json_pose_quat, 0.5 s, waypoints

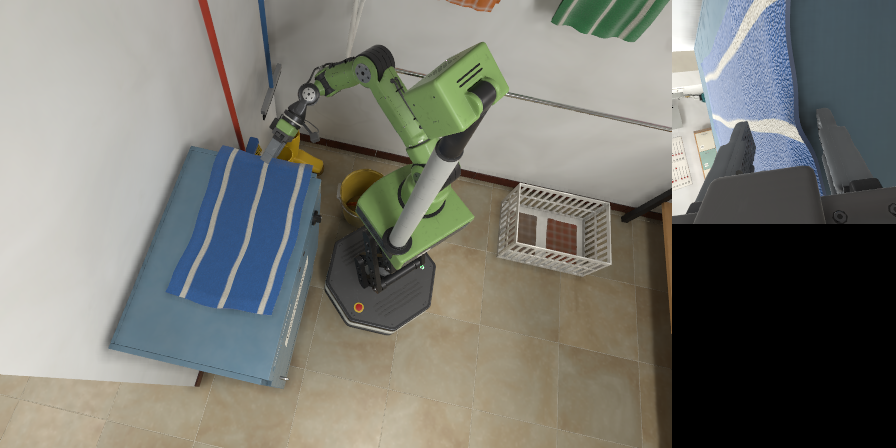R 358 348 1136, -30 82 -49, 37 -38 -85, 54. Camera -277 591 2282, 28 -25 -93, -54 -84 6
{"arm": {"position": [0.358, 0.348, 1.136], "rotation": [0.502, -0.829, -0.243, 0.031], "gripper": 0.054}}

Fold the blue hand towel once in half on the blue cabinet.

{"arm": {"position": [0.359, 0.348, 1.136], "rotation": [0.502, -0.830, -0.241, 0.030], "gripper": 0.000}}
